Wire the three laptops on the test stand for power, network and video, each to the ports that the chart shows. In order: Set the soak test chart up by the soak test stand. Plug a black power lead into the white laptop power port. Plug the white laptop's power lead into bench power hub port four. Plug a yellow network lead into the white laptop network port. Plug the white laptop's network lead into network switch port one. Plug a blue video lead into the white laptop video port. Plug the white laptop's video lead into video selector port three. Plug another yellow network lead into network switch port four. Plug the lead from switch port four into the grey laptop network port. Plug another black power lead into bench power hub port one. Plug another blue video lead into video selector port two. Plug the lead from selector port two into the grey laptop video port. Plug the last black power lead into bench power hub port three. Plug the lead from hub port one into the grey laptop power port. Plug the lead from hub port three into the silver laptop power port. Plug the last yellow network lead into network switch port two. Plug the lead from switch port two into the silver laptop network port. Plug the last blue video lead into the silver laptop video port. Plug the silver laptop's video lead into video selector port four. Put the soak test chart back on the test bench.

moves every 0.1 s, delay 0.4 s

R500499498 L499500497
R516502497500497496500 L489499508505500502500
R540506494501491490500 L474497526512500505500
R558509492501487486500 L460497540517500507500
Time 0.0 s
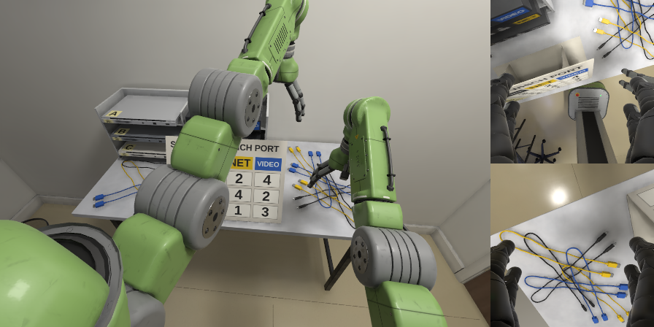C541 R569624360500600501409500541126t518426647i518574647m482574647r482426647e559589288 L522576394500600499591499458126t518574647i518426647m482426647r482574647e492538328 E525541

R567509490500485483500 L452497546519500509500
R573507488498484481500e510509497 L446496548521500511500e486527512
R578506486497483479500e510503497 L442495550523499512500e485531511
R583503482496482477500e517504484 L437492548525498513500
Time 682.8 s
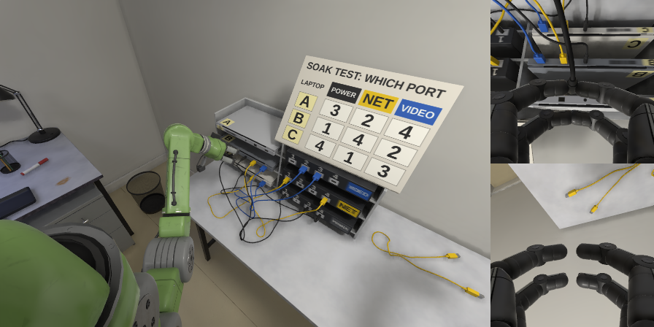C541 R646609290553579532449500586009t518488631i518512631m482512630r482487631e569610234 L487624409553563556427500568005t518510631i518489631m482495629r482505630e457620303 E525541

L507504505
Lt501483488i499526479m500523482r500476481
L500500499501500500500t501487491i499521484m500518487r500481486
L500499499t501491494i499516489m500513492r500486491
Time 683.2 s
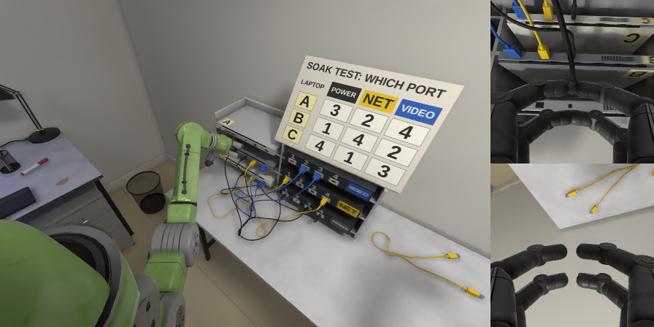C541 R646609290553579531449500586009t518488631i518512631m482512630r482487631e568610233 L491629421551562559424500565005t518510631i518489631m482495629r482505630e458618310 E525541

Lt500492495i499515490m500512493r500488492
Li499515491
Li499515491
L500499498
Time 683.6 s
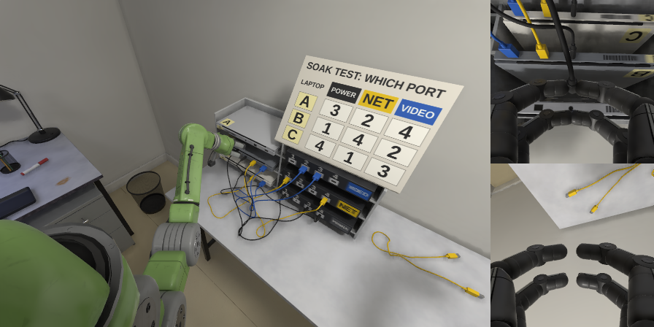C541 R646609290553579532449500586009t518488631i518512631m482512630r482487631e568610233 L492629422551561560424500565005t518510631i518489631m482495629r482505630e459618311 E525541

hold
hold
hold
L502497501499500501500
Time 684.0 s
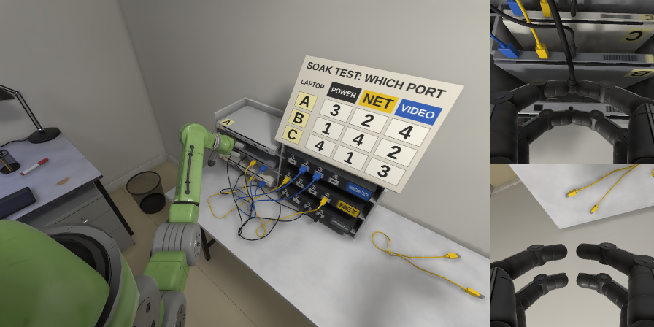C541 R646609290553579531449500586009t518488631i518512631m482512630r482487631e568610233 L492629422551561560424499565005t519510631i518489631m482495630r482505630e459618311 E525541

L505496504498500502500
L508495507497501502500
L509494508497501503500
L508494508498501503500
L506494506
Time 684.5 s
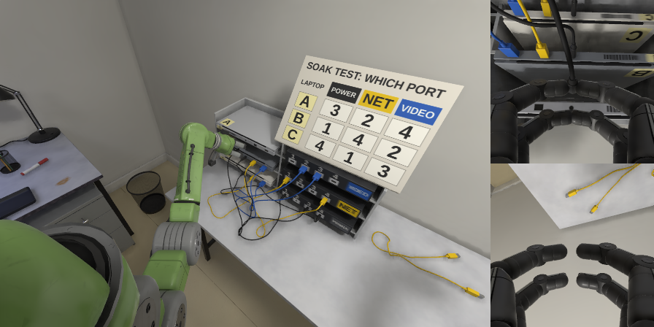C541 R646609290553579532449500586009t518488631i518512631m482512630r482487631e569610233 L493629422550562560424499565005t518510631i518489631m482495630r482505630e460618311 E525541

L504495504
L503496502
hold
hold
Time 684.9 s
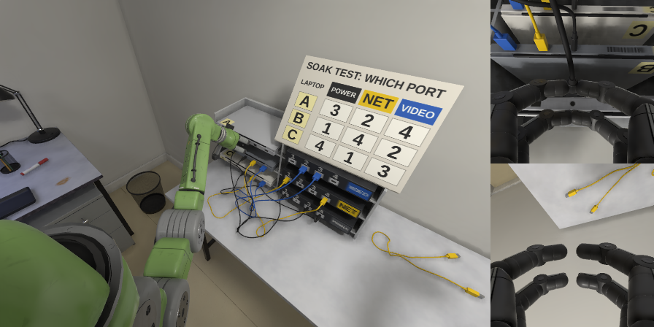C541 R646609290553579531449500586009t518488631i518512631m482512630r482487631e568610233 L497627426549566557425499566005t518510631i518489631m482495630r482505630e462613317 E525541

hold
L501496501
L501493502499501500500
L501493501
L501496501
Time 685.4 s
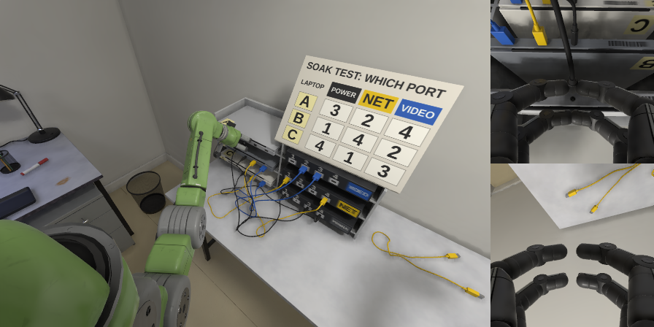C541 R646609290553579532449500586009t518488631i518512631m482512630r482487631e568610233 L498626427549566557425499566005t518510631i518489631m482495630r482505630e462611318 E525541

L502498501
L502498501
L502499501
L502499502
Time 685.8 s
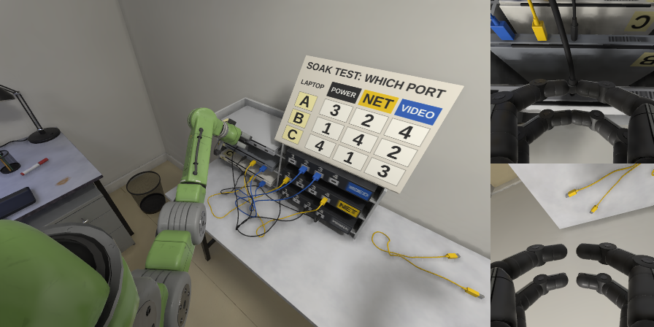C541 R646609290553579532449500586009t518488631i518512631m482512630r482487631e568610233 L498625428549567556425500567005t518510631i518489631m482495630r482505630e462609320 E525541

hold
L501499501t500490493i499517488m500515490r500485489
Lt500488492i499520486m500517488r500482487
Lt500486491i499522484m500519486r500480485
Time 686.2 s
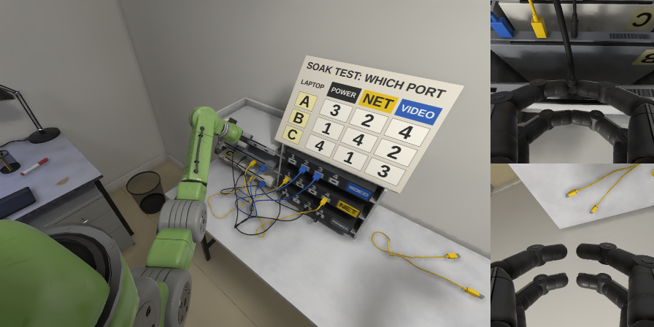C541 R646609290553579532449500586009t518488631i518512631m482512630r482487631e568610233 L499624429549567556425500567005t518510631i518489631m482495630r482505630e463609321 E525541

L501498500t500484489i499524481m500522483r500478482
Lt500483487i499526479m500524481r500476480
Lt500482487i500528478m500525480r500475479
L502498501
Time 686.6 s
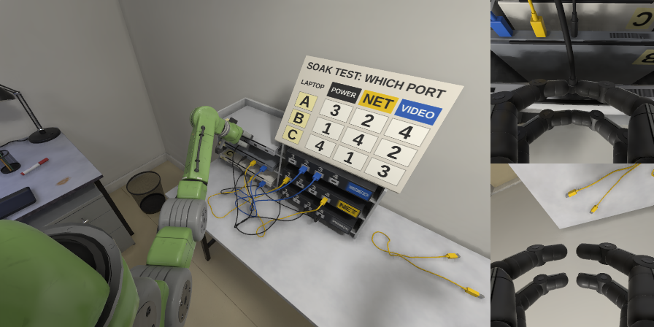C541 R646609290553579532449500586009t518488631i518512631m482512630r482487631e569610234 L499624430549567555425500567005t518510631i518489631m482495630r482505630e463608322 E525541

L503498502
L504498503
L504498504
L505497504
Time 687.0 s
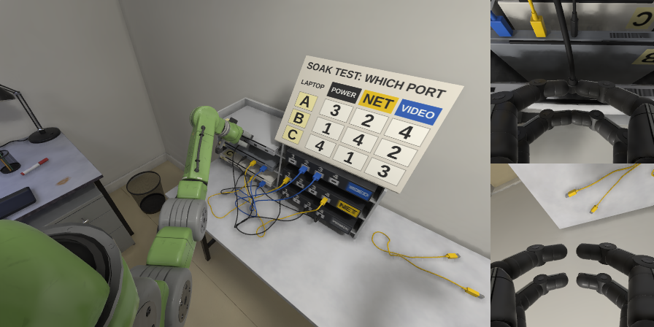C541 R646609290553579532449500586009t518488631i518512631m482512630r482487631e569610234 L499624430549567555425500567005t519510631i518489631m482495629r482505630e463608321 E525541

L506497505
L505499505
L504499504
L505500503
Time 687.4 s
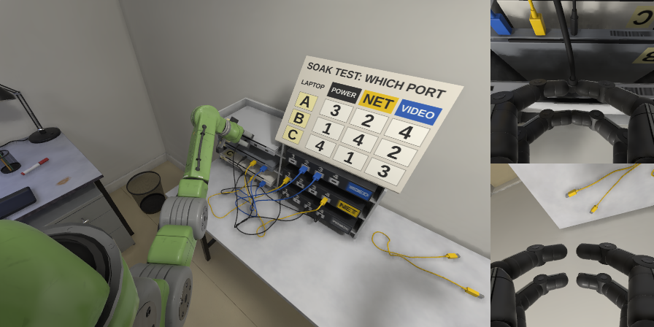C541 R646609290553579532449500586009t518488631i518512631m482512630r482487631e569610234 L500624431549567555426500567005t519510631i518489630m482495629r482505630e464607323 E525541

L506500504
L506500504501500499500
L506499503
hold
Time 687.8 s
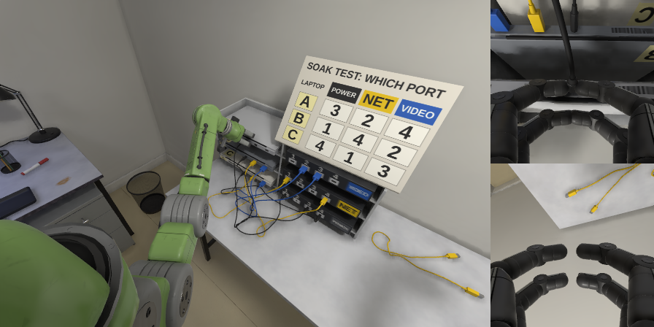C541 R646609290553579532449500586009t518488631i518512631m482512630r482487631e569610234 L501624432549567555425500567005t519510631i518489631m482495629r482505630e464607324 E525541

L504498503
L503498501
L501499499
L501499499
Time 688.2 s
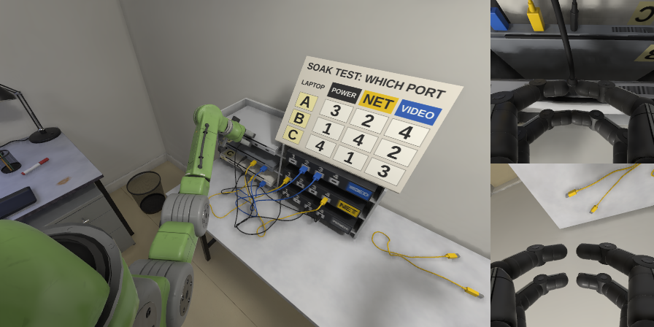C541 R647609290553579532449500586009t518488631i518512631m482512630r482487631e569610234 L502624433549567556425500566005t519510631i518489630m482495629r482505630e465606324 E525541

hold
hold
Lt500490494i500516490m500514491r500486491
Lt500500499i500501500m500501500r500499500
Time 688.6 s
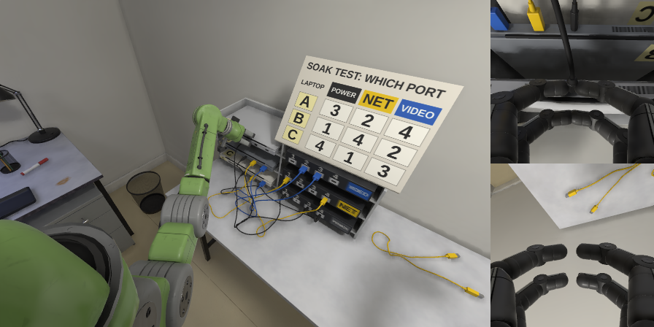C541 R646609290553579531449500586009t518488631i518512631m482512630r482487631e569610234 L501624432549567556425500566005t519510631i518489631m482495629r482505630e464607323 E525541

L501499499t500501500i500499500m500499500r500501500
Lt500502500i500498500m500499500
Lt500502500i500497500m500499499r500501499
Lt500503500i500497500m500498499r500502499
Lt500506500i500495500m500492500r500508500
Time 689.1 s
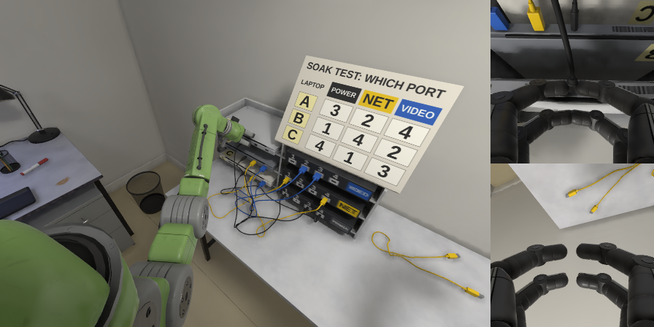C541 R646609290553579532449500586009t518488631i518512631m482512630r482487631e569610234 L501624432549567556425500566005t519510631i518489631m482495630r482505630e464607323 E525541

Lt500504500i500497500
Lt500501500i500499500m500494501r500506501
hold
hold
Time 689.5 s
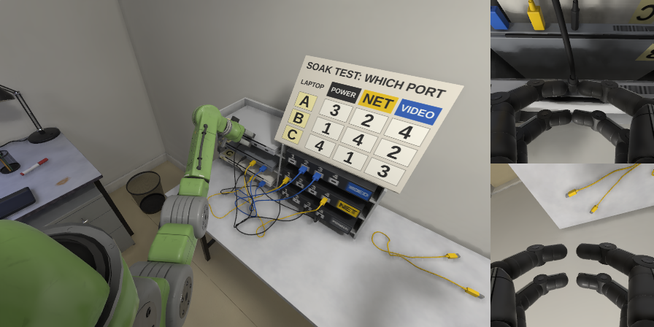C541 R646609290553579531449500586009t518488631i518512631m482512630r482487631e568610233 L501624432549567556425500567010t519513631i518487631m482492630r482507630e464607323 E525541

Lr500501500
hold
hold
hold
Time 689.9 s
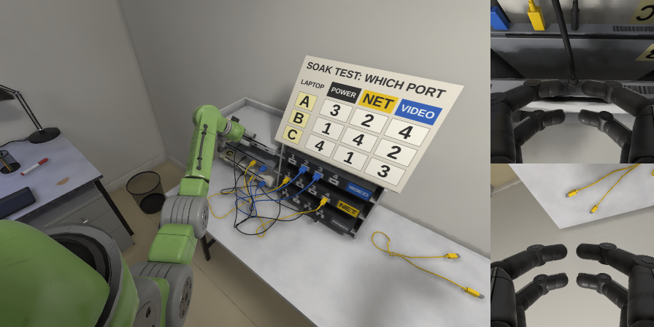C541 R646609290553579531449500586009t518488631i518512631m482512630r482487631e568610233 L501624431550567556425500567016t519516631i518484631m482485631r482515631e464607323 E525541

hold
L499499497
L496498494
L491495488
L486492482
L481486477
L476480473
L475479474
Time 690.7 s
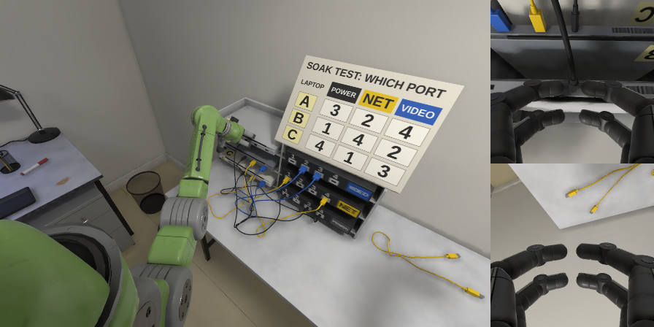C541 R646609290553579531449500586009t518488631i518512631m482512630r482487631e568610233 L500624430549567556425500566016t519516631i518484631m482484631r482516631e463608322 E525541

L479482479
L487488487
L495495494
hold
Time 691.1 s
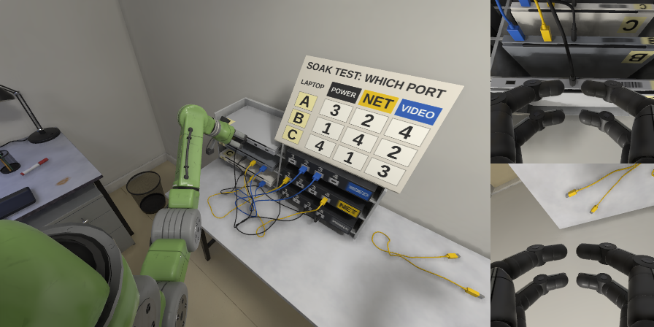C541 R646609290553579531449500586009t518488631i518512631m482512630r482487631e568610233 L491617420549566557425499566016t519516631i518484631m482484631r482516631e460611316 E525541

L500499499
hold
hold
hold
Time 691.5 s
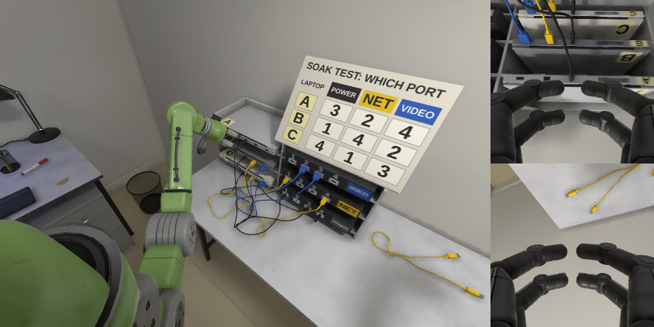C541 R646609290553579531449500586009t518488631i518512631m482512630r482487631e569610234 L487614416549566556425500566016t519516631i518484631m482484631r482516631e457610313 E525541

hold
hold
R502506503t500495500i500506500m500506501r500495500e504506504 L494498496500498500500e500499501
R505513509500501500500t500492500i500508500m500508501r500493500e504505504 L487497492500496500500e497504494
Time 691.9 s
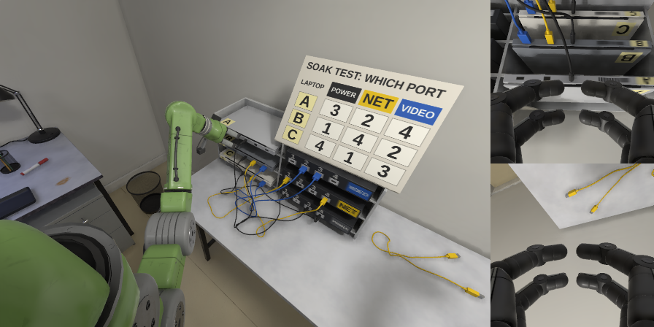C541 R646609290553579531449500586009t518488631i518512631m482512630r482487631e568610233 L487613416549567556425500566016t519516631i518484631m482484631r482516631e457610313 E525541

R511523516499502501500m500507500 L478497487500493500500
R515531522499503501500 L470495483500490500500
R518539527500504501500 L464494481500488500500
R519542532500505501500 L462493480500487500500
R519542533500505501500 L460493479500487500500
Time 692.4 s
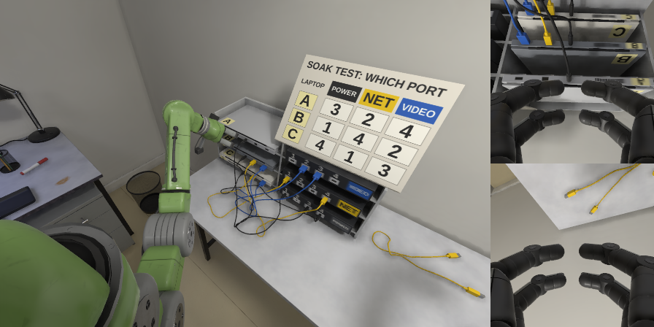C541 R647611292553579531449500586018t518483631i518517631m482516631r482484631e569611234 L484612415548567557423500564016t519516631i518484631m482484631r482516631e457610312 E525541

R518542532500504501500 L460493479500487500500
R518543531500504501500 L459493479500486500500
R518543532500504501500 L458494479500486500500
R519543533500504501500 L458495479500486500500
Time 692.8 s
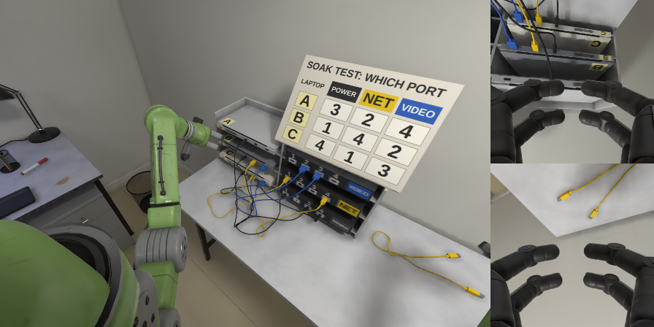C541 R655627303553581527455500589024t518480631i518520631m482520631r482480631e573614241 L469610408538566565414500551016t519516631i518484631m482484631r482516631e453614304 E525541

R519542532500504500500 L459495479499487500500
R519540530501504500500 L461495480499487501500
R518535526501504501500 L464495482500488501500
R514526519 L473496486500491500500
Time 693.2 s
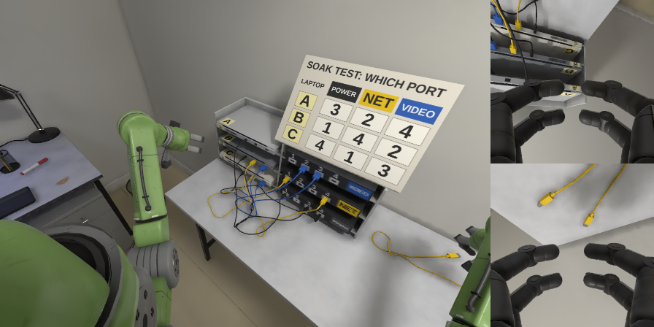C541 R663646317552583522460501592024t518480631i518520631m482520631r482480631e580615250 L451607399524566571405500532016t519516631i518484631m482484631r482516631e450616296 E525541

R508517512501501500500 L483497490500495500500
R503509505 L492498494500497500500
L497499498
hold
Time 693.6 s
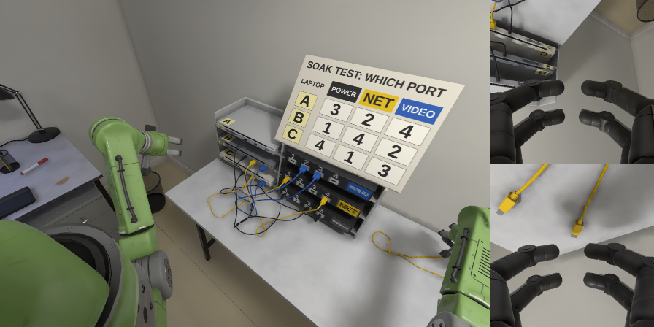C541 R671663330552584518466501594024t518480631i518520631m482520631r482480631e588612261 L434606391510566575401499514016t519516631i518484631m482484631r482516631e447617290 E525541

Re501506502
hold
hold
hold
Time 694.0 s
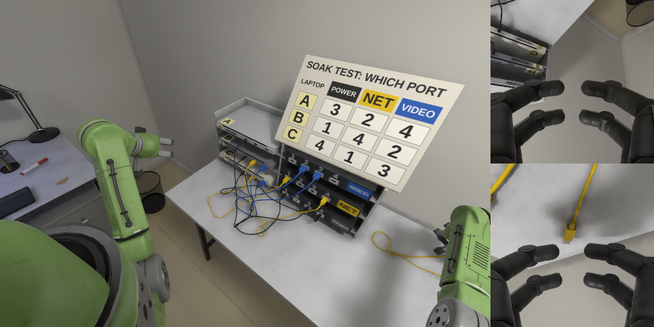C541 R673668333552584518467500594024t518480631i518520631m482520631r482480631e590611264 L430605389507566575400500509016t519516631i518484631m482484631r482516631e447617289 E525541

hold
R500499498
hold
hold
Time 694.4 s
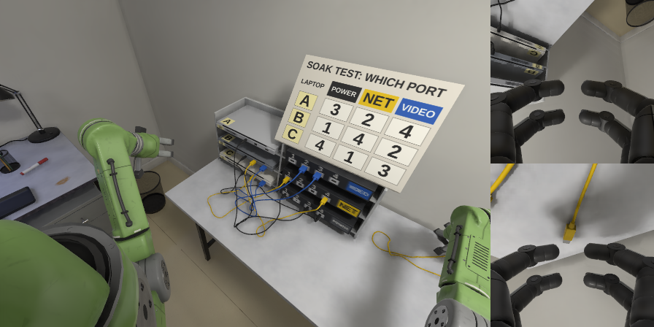C541 R673668334552584518467500594024t518480631i518520631m482520631r482480631e590612264 L430605389506566575400500509016t519516631i518484631m482484631r482516631e447617289 E525541

hold
R502503500501503496500t500501500i500499500m500499500
R505507500502507492500
R508511500503511488500
R510513500503514484500
R510516500503514483500
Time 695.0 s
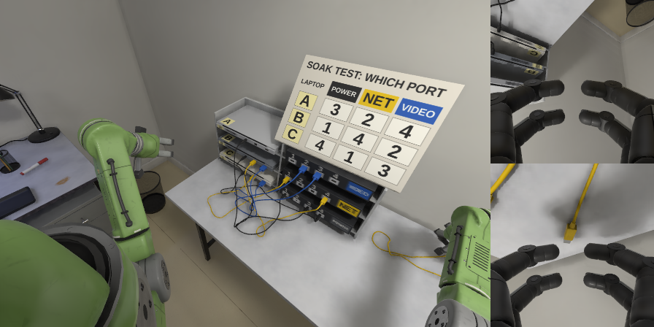C541 R674668333552584518467500594024t518480631i518520631m482520631r482480631e590612264 L430605389506566575400500509016t519516631i518484631m482484631r482516631e447617289 E525541

R509517500502512484500
R506515500502507489500
R503513500501503494500
R501510499
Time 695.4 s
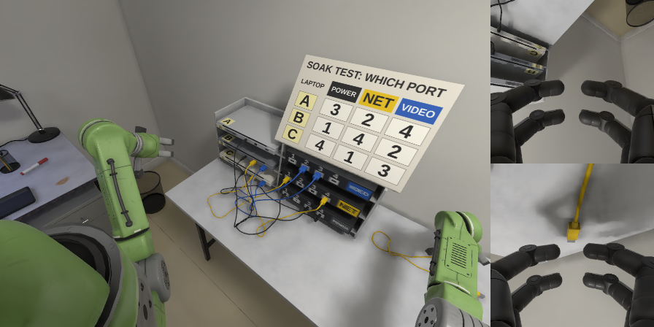C541 R678672334567574512482501598023t518481631i518519631m482519631r482480631e588615267 L430605389506566575400500509016t519516631i518484631m482484631r482516631e447617289 E525541

R500507499
R499504499
hold
hold
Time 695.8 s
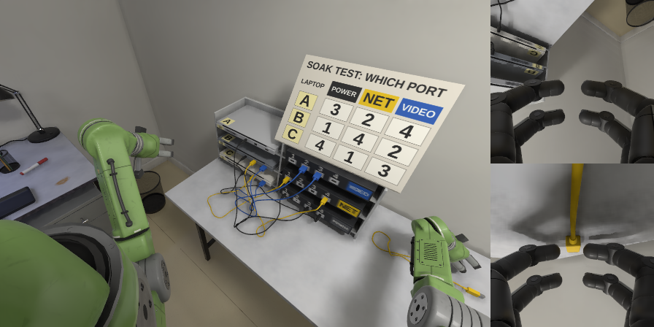C541 R681679334579562504494501600023t518481631i518519631m482519631r482480631e589615271 L430605389507566575400500509016t519516631i518484631m482484631r482516631e447617289 E525541

Rt500502500i500498500m500497500r500504499
Rt500504500i500495500m500495500r500506499
R499504498500501500500t500504500m500495500
Rt500504500i500495500m500495500r500505500
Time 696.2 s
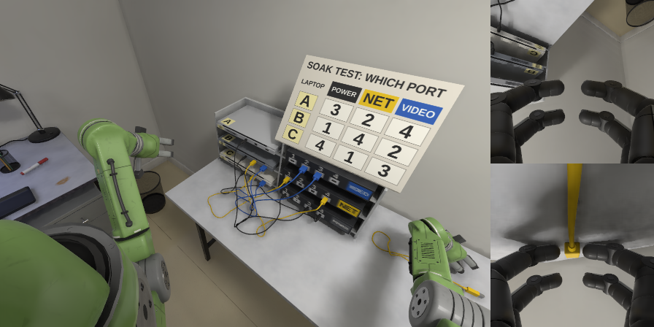C541 R682680334579561504494501600022t518481631i518519630m482519631r482480631e590614273 L430605389507566575400500509016t519516631i518484631m482484631r482516631e447617289 E525541

Ri500496501m500495500r500505501
Rt500503500i500496500m500495500r500505500
Rt500498500i500501500m500495500r500505500
Rm500495500r500505500
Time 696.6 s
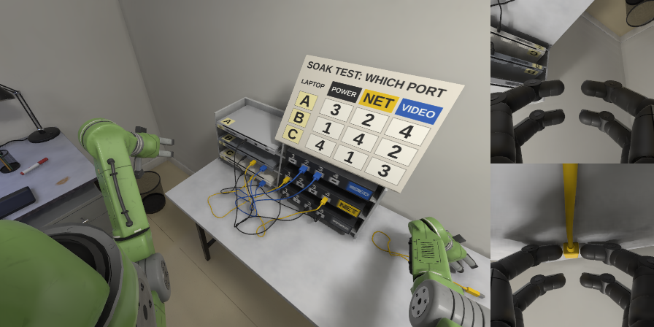C541 R682680335579561504494501600016t518483630i518515630m482515631r482485630e590613274 L430605389507566575400500509016t519516631i518484631m482484631r482516631e447617289 E525541

Rm500495500r500505500
Rt500505499i500493498m500494496r500506496
R498503496t500510496i500486493m500488490r500512490
Rt500514493i500481489m500483486r500517486
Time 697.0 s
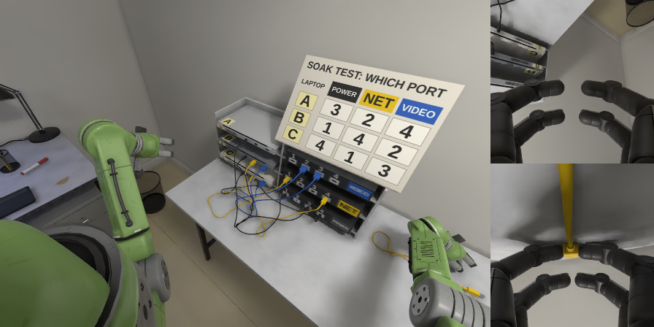C541 R682680335579561504495501600012t518485631i518513630m482510631r482490631e590613274 L430605389507566575400500509016t519516631i518484631m482484631r482516631e447617289 E525541

hold
Rt500513493i500480489m500482488r500518488
Rm500483489r500517489
R499500497
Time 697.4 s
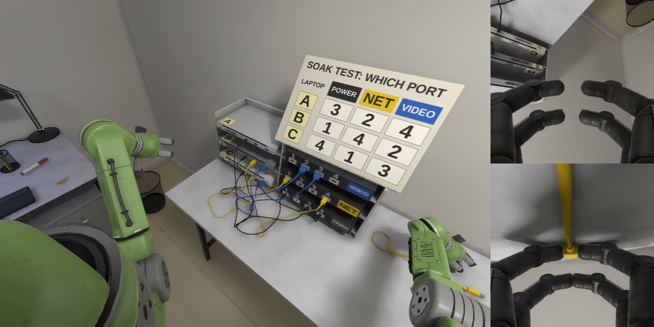C541 R681680334579561504495501600010t518486629i518512629m482506629r482494630e590613274 L430605389507566575400500509016t519516631i518484631m482484631r482516631e447617289 E525541

R499497497
R500492498
R500486499t500511493i500482489m500485490r500515490 L500499498
R499484498t500507496i500487493m500491495r500510495
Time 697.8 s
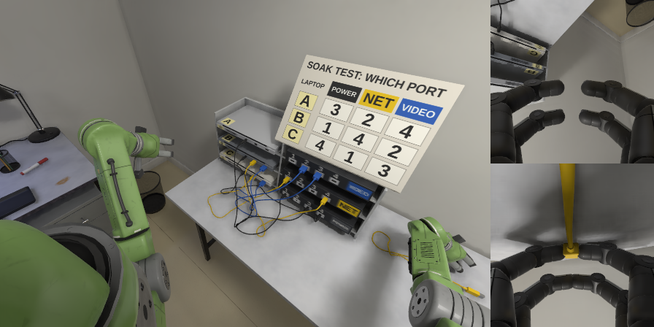C541 R681680334579561504495500600010t518487630i518512630m482505629r482495629e590614274 L430605389507566575400500509016t519516631i518484631m482484631r482516631e447617289 E525541

R499485498t500506497i500490495m500493497r500507496
R500491498m500493496
R500496499
hold
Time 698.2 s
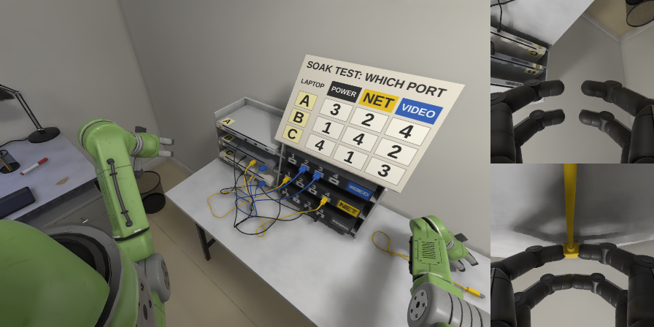C541 R681677334579561504495501600010t518487630i518512630m482505629r482495629e588615272 L430605389506566575400500509016t519516631i518484631m482484631r482516631e446617289 E525541

hold
R494494496500499500500t501507496i500488494m500491495r500509494
R486489492500498501500t501508495i500487492m500490493r500511493
R476481485500496501500t500509495i500485491m500488492r500512492
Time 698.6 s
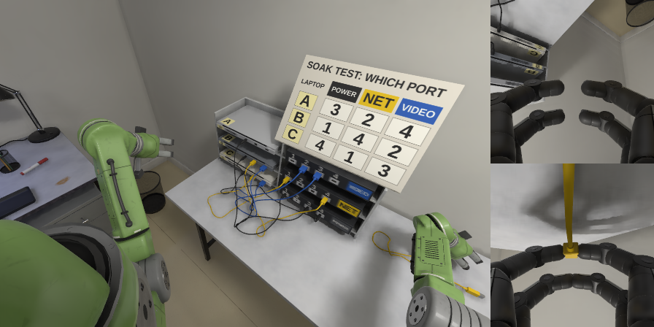C541 R681673334579561504495501600010t518486630i518512631m482505629r482494630e588615271 L430605389507566575400500509016t519516631i518484631m482484631r482516631e447617289 E525541

R468474481500494501500t500511493i500483489m500486490r500515490
R463471479500494502500t500513492i500480487m500483488r500517488
R460472480500494502500t500515491i500478485m500481486r500519486e473517470
R456476483499493501500t500516489i500476482m500479484r500521483e473516470
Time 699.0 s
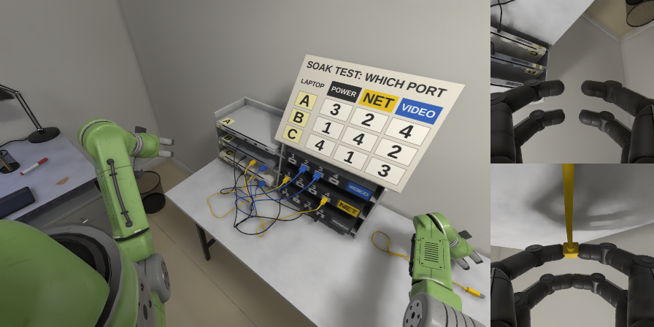C541 R679672333579561504494501600010t519487630i518512631m482505629r482494630e585618267 L430605389506566575400500509016t519516631i518484631m482484631r482516631e446617289 E525541

R452481485499493501500t500518488i500473480m500477482r500523481e473513472
R450483487500493501500
R450486488500493500500t499517488
R449487488499492500500
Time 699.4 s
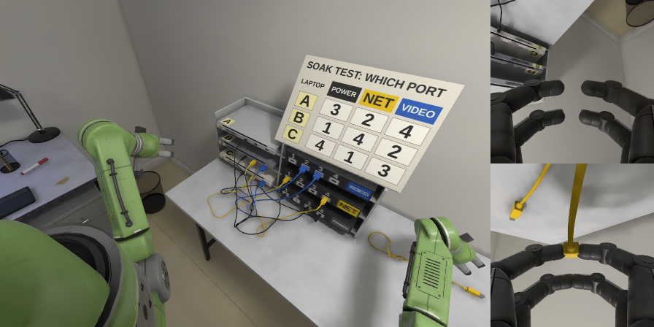C541 R663660325576563513484500599009t519487630i518512630m482505629r482495629e573627254 L430605389507566575400500509016t519516631i518484631m482484631r482516631e447617289 E525541

R448487488499492500500
R449487488500492500500
R449487489500492500500
R448488493500492500500
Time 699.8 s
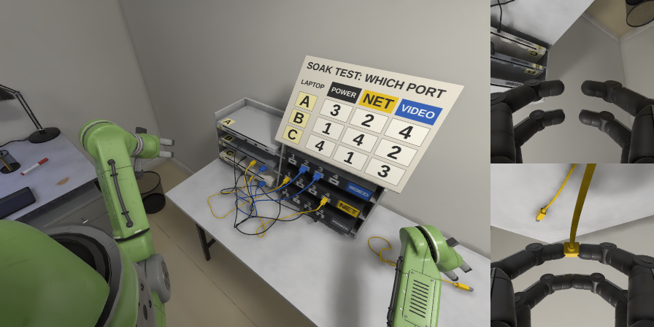C541 R645654321574564520474500597009t520487630i518512630m482505629r482495629e561633241 L430606389507566575400500509016t519516631i518484631m482484631r482516631e447617289 E525541

R447490498500491500500
R448493504500490500500
R448495510500490500500
R447496513500489500500
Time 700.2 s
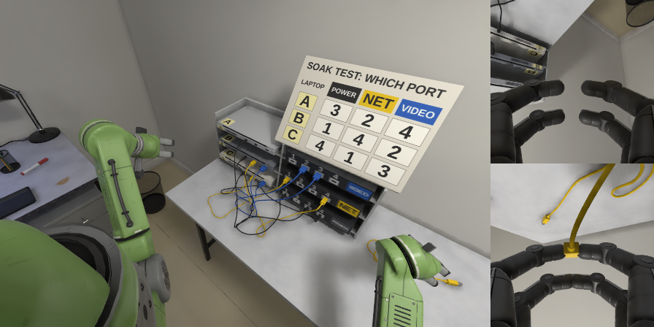C541 R623648316572563529462500593009t519487630i518512631m482505629r482495629e553634229 L430606389507566575400500509016t519516631i518484631m482484631r482516631e447617289 E525541

R445497515501489500500
R445497515501489500500
R445498516501489500500
R447500518501489500500
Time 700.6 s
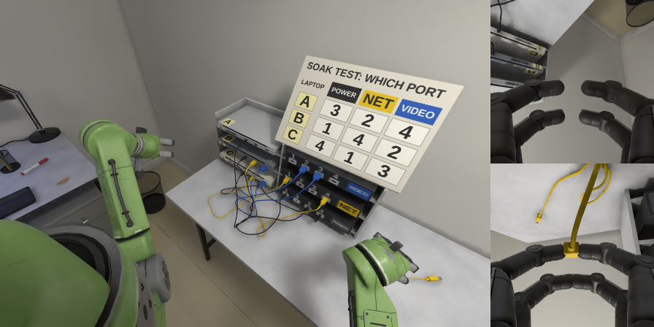C541 R600644317568563539450501586009t519487630i518512631m482505629r482495629e550633222 L430606389507566575400500509016t519516631i518484631m482484631r482516631e447617289 E525541

R450503521500490500500
R455508527500492500500
R460512532500494500500
R463515534500495500500
